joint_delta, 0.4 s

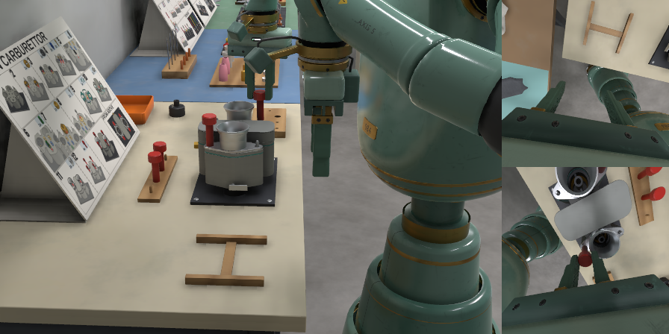R joints 112 40 -117 137 -116 83 -172, 310 -152 158, 0 0 -100, 88 -47 0, 24. L joints 64 60 -56 138 134 -134 105, 325 246 193, 0 0 -100, -28 -96 0, 72. Torso joints 375. Base. Camera 590 1008 529, -20 -89 -40, -98 22 -1

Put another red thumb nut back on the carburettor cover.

R493498495496492496502493 L500499499498500499500500
